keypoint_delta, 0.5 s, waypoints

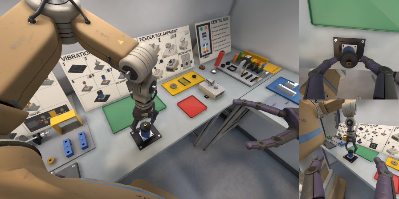R 260 287 186, -93 26 25, 27 5 96, 126, tips 0 -74 146, 0 74 147. L -20 464 274, 1 100 0, 79 0 61, 60, tips 0 39 146, 0 -38 147. Base. Camera 548, 0 74 68, 100 0 0

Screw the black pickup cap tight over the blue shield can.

R500500500500500500500500500 L500500499410500533589500470t500500500i500500500 B500500500
